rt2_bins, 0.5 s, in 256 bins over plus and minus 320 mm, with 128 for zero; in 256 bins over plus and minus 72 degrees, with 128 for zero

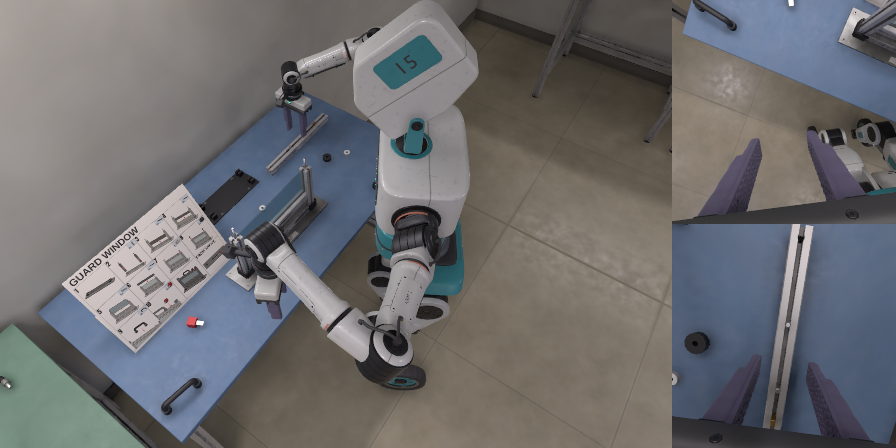R 449 -475 846, 0 0 -100, 87 -50 0, 56. L 359 358 1103, 1 0 -100, 0 -100 0, 56. Base. Camera 175 830 2116, 6 -57 -82, -100 -9 -1

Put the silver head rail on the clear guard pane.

0 128 128 107 128 128 128 143 128 128 128 128 128 128 143 128 128 128
